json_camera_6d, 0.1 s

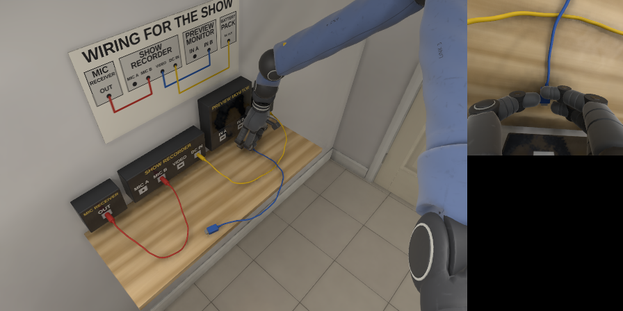R 64 -42 1189, -15 67 72, -61 51 -60, 8, tips 0 -20 159, 15 2 156, -15 21 162. Base. Camera 850, 0 -69 -72
{"arm": {"position": [0.064, -0.042, 1.189], "rotation": [0.775, 0.534, -0.337, -0.614, 0.512, -0.601], "gripper": 0.008, "thumb": [0.000, -0.020, 0.159], "index": [0.015, 0.002, 0.156], "middle": [-0.015, 0.021, 0.162]}, "base": [0.000, 0.000, 0.000]}

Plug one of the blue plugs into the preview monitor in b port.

{"arm": {"position": [0.064, -0.042, 1.187], "rotation": [0.772, 0.545, -0.326, -0.617, 0.521, -0.590], "gripper": 0.031, "thumb": [0.000, -0.029, 0.159], "index": [0.015, 0.021, 0.159], "middle": [-0.015, 0.030, 0.161]}, "base": [0.000, 0.000, 0.000]}
